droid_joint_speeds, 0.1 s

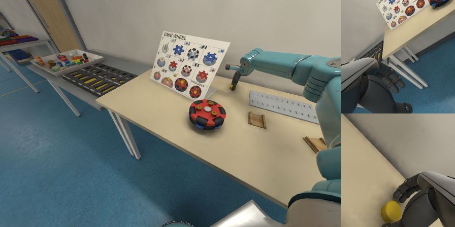R joints 117 61 -119 55 75 -53 55, 625 -631 20, 2 -1 -100, 64 -76 2, 54, tips 15 12 124, 24 81 125, 6 81 125. L joints -7 77 63 130 108 -92 2, 363 361 173, 0 0 -100, -82 58 0, 31, tips 15 -24 125, 24 -70 126, 6 -70 125. Torso joints 185. Base. Head -23 44. Camera 198 -31 391, 66 -27 -70, -38 -92 0

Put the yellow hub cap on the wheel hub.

[0.00, 0.00, 0.00, 0.00, 0.00, 0.00, 0.00, 0.46, -0.001, 0.031, 0.000, -0.001, -0.034, 0.002, 0.000, -0.031, 0.000, 0.00, 0.00, 0.00, 0.00, 0.00, 0.00, 0.00, 0.67, 0.000, 0.000, 0.000, 0.000, 0.000, 0.000, 0.000, 0.000, 0.000, 0.000, 0.000, 0.000, 0.00, 0.00, 0.00]
